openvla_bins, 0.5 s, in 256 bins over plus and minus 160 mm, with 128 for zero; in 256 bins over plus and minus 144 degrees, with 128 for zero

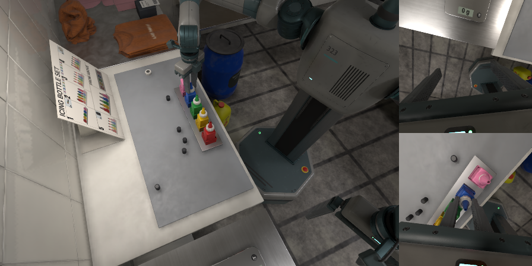R -39 -203 970, -1 49 87, 63 -67 39, 32. L 332 252 529, -2 49 87, -69 -64 35, 128. Base. Camera 876, 2 -49 -87

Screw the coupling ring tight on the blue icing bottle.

128 128 128 128 128 128 99 128 128 128 128 128 128 255 128 128 128
